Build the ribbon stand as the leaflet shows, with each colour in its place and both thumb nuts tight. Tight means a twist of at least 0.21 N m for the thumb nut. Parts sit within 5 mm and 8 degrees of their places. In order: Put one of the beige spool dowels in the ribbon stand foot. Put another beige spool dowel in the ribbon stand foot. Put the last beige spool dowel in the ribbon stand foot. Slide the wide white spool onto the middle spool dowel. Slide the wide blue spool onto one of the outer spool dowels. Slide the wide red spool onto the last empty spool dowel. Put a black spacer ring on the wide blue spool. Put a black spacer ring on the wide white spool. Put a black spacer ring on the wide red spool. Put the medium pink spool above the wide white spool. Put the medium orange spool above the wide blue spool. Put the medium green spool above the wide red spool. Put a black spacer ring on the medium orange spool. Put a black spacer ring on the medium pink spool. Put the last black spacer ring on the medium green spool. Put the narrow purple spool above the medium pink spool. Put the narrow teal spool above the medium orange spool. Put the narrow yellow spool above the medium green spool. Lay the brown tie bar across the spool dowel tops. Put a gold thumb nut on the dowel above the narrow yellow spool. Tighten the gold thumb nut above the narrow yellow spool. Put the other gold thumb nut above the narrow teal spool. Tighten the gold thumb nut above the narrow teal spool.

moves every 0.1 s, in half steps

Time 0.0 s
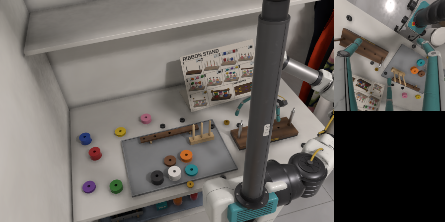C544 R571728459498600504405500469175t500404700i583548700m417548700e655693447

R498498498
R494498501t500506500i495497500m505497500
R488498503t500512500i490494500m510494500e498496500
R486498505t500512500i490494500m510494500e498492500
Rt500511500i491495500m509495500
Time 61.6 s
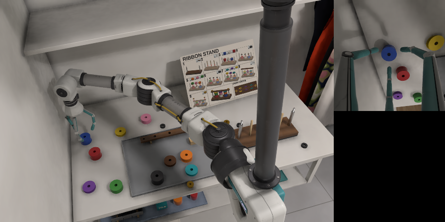C544 R382769489499600496592499461076t500456699i539522699m462522700e469700486

R504506498
hold
hold
R504498496
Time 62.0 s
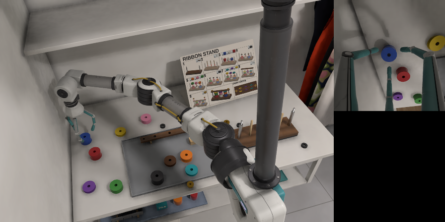C544 R382770489499600496592500461076t500456699i539522699m462522700e470700486

hold
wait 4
R504494498
hold
hold
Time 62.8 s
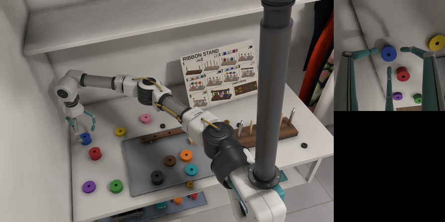C544 R382770489499600496592500461076t500456699i539522699m462522700e470700486

R502512496
R502530494
R502544494
R502546496
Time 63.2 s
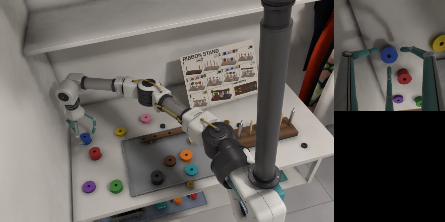C544 R382776488499600496592499461076t500456699i539522699m462522700e470701486

R504534498
R504520498
hold
hold
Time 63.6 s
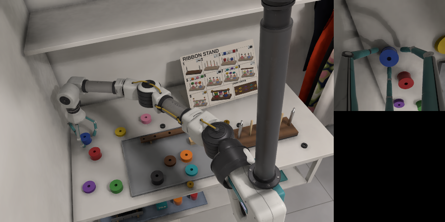C544 R382779488499600496592499461076t500456699i539522699m462522700e470703486

R504498498
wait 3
R502498500t500506500i495498500m505497500
R502500500t500511500i490495500m510494500
R502500500t500511500i490494500m511494500
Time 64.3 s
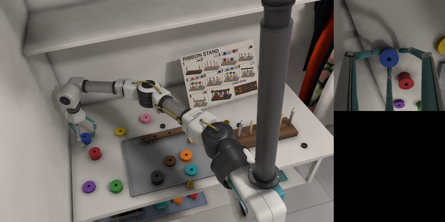C544 R382780489499600496592500461059t500465700i532519699m469518700e470703486

Rt500503499i496497499m505497499
Rt500511498i487492497m513492497
Rt500519495i477487493m523487493
R504490498t500523494i472484492m528484491
